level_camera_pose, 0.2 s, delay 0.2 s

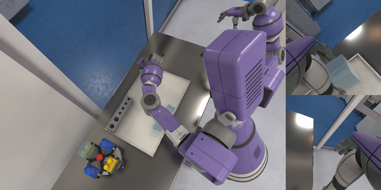R 410 747 748, 0 100 0, -56 0 83, 96, tips 15 -12 123, 21 106 124, 4 106 125, -12 107 122. L -87 971 634, 0 100 0, 81 0 -59, 66, tips 15 -6 124, 24 -87 125, 7 -87 125, -10 -40 66. Base. Camera 1030, -10 91 41, 99 11 0
R603687437500600500444500583096t500500500i500500500m500500500r500500500 L478743408500600500581500441066t500500500i500500500m500500500r500500500 B500500500

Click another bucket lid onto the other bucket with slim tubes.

L478742408500600500581500441059t500496500i500505500m499504500
